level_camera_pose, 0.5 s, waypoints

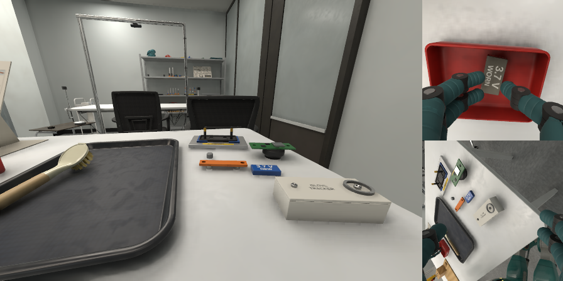R 369 -38 128, -47 77 44, 56 64 -52, 109, tips 0 -64 145, 12 63 146, -12 62 147. L -524 117 263, 0 100 0, 98 0 20, 18, tips 0 18 145, 12 -17 147, -12 -18 146. Base. Head 22 17. Camera 922, 0 29 96, 100 0 0
R592491282453577544556564448109t500500500i500500500m500500500 L369529316500600500598500520018t500500500i500500500m500500500 B500500500 E500500

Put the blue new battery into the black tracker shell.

R593490282453577544556564448110m500499500 L384519318500600500595500532018i500501500 E501500
